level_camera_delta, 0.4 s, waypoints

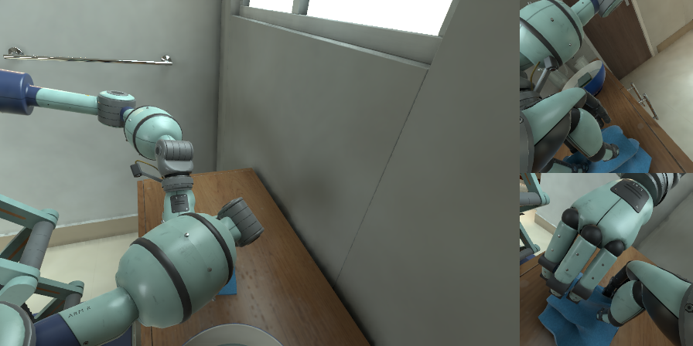R -48 500 419, 0 100 0, -37 0 93, 10, tips 15 33 125, 21 58 126, 3 57 126, -13 50 121. L -127 473 390, 3 100 -9, -34 10 93, 39, tips 15 -20 125, 21 -74 126, 4 -74 126, -13 -74 122. Camera 548, 6 53 84, 99 -11 0

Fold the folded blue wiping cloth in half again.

R500500500500500500490t499504499i500497499m500499500 L492493528470509491499t500500500i500500500m500500500r500500500
